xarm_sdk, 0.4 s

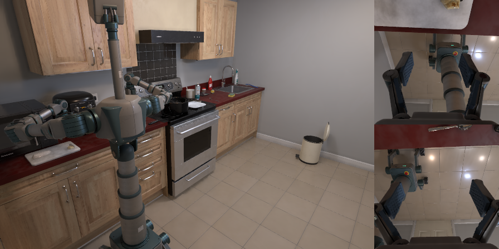R 478 -384 1162, 0 0 -100, 0 -100 0, 96. L 481 137 1052, -1 0 -100, 0 -100 0, 70. Base. Camera -1015 581 1649, 63 -69 -36, -74 -67 0
right.set_servo_cartesian([477.9, -383.7, 1162.3, 180.0, 0.0, 0.0])
right.set_gripper_position(850)
left.set_servo_cartesian([480.5, 136.7, 1052.1, 180.0, 0.4, 0.0])
left.set_gripper_position(622)
base.move(0.0, 0.0, 0.0)

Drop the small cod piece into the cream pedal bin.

right.set_servo_cartesian([477.9, -384.0, 1162.3, 179.9, 0.1, 0.0])
left.set_servo_cartesian([525.2, 117.4, 1016.0, 179.8, 0.0, 0.0])
base.move(0.1, -0.1, 0.0)
